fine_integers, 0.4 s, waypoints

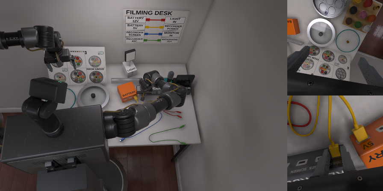R 477 -458 51, 19 -1 -98, 13 99 2, 24. L 457 9 474, 0 0 -100, 0 100 0, 110. Base. Camera -265 -220 1381, 47 -16 -87, -18 -98 8
47748,-45779,5096,1947,29395,40,2432,45699,948,47442,7,-31410,-12,11000,0,0,0

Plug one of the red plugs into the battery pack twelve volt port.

47712,-45790,5571,1906,29331,31,2876,45676,1001,47431,11,-31408,-2,11000,-10,0,-3
